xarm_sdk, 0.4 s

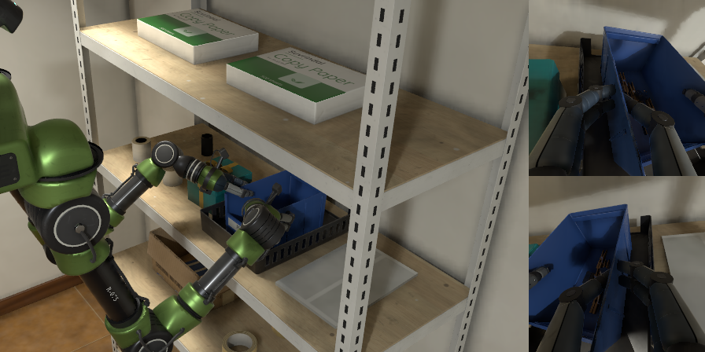R 660 -134 1053, 83 27 -50, 23 -96 -14, 0, tips 0 -7 144, 12 8 146, -12 7 146. L 660 13 1052, 82 -28 -51, -24 -96 14, 0, tips 0 6 144, 12 -9 146, -12 -8 146. Camera -239 -1150 1933, 55 67 -49, 78 -62 3
right.set_servo_cartesian([660.2, -134.4, 1052.8, -164.5, -59.1, -0.1])
right.set_gripper_position(0)
right.move_thumb(0.0, -7.2, 144.3)
right.move_index(11.5, 7.7, 146.1)
right.move_middle(-11.5, 7.3, 146.1)
left.set_servo_cartesian([660.0, 12.6, 1052.2, 164.6, -58.3, -1.1])
left.set_gripper_position(0)
left.move_thumb(0.0, 6.4, 143.8)
left.move_index(11.5, -9.0, 145.9)
left.move_middle(-11.5, -8.2, 145.5)

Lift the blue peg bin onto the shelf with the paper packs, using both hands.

right.set_servo_cartesian([658.3, -133.6, 1084.9, -163.8, -60.4, -0.2])
right.move_thumb(0.0, 15.8, 129.8)
right.move_index(11.5, -13.5, 135.2)
right.move_middle(-11.5, -13.4, 136.0)
left.set_servo_cartesian([658.2, 11.9, 1084.4, 163.7, -59.8, -0.2])
left.move_thumb(0.0, -15.5, 130.2)
left.move_index(11.5, 11.2, 135.9)
left.move_middle(-11.5, 10.8, 136.5)
